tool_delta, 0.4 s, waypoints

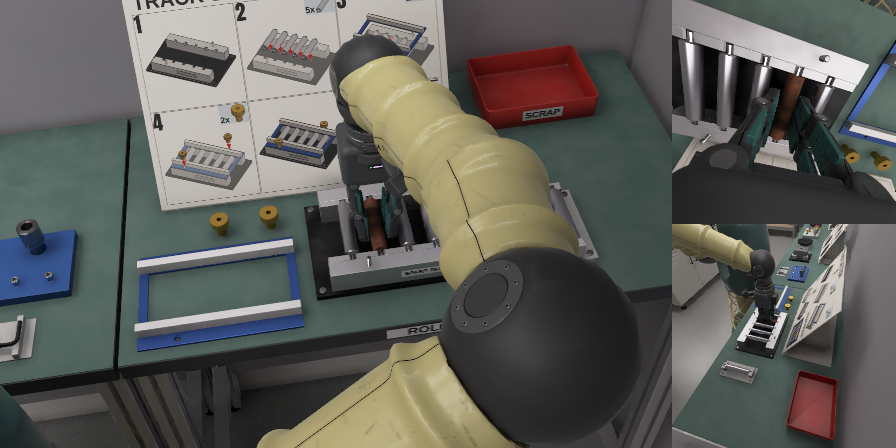R -5 798 723, -1 100 0, -99 -1 -13, 24. Camera 1700, -5 74 67, 100 7 0

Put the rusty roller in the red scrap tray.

R501499505500500500500
